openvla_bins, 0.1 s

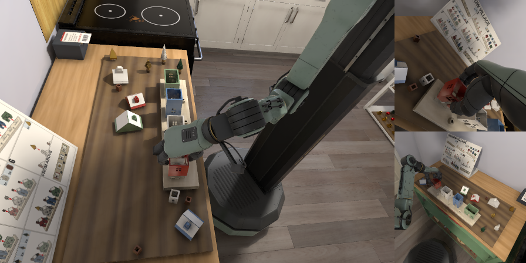R -56 76 670, -17 38 91, -98 0 -19, 52, tips 20 20 149, 30 90 150, 9 90 150, -13 52 67. Base. Camera 695, 15 -61 -78

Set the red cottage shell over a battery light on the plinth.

127 131 131 128 128 128 82 128 128 128 128 128 128 128 128 128 128 128 128 128 128 128
